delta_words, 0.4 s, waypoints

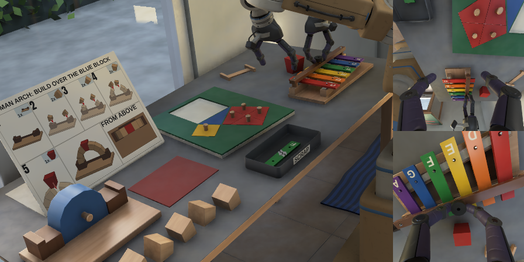R 323 671 1713, 0 100 0, -90 0 -43, 23, tips 0 -20 146, 0 20 146. L 160 576 1468, 24 94 24, -75 2 66, 89, tips 0 53 146, 0 -53 147. Base. Camera 749, -6 46 89, 99 13 0

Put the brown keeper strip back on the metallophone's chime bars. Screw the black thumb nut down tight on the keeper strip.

R left 1 up 2 cw 25 close 1t500498500i500501500 L right 0 open 1t500500500i500500500 B500500500
